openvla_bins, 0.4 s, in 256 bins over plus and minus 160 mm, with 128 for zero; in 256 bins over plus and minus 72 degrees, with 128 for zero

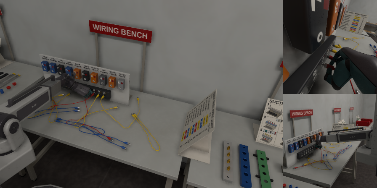R -414 3 1652, 8 48 87, 95 22 -20, 0, tips 18 36 104, 19 59 104, 7 32 69, -8 29 64, -17 31 56. Base. Camera 1047, 6 -81 -58

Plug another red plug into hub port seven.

129 127 130 128 128 128 1 129 134 123 129 122 123 128 128 129 128 128 128 128 128 128 128 128 128
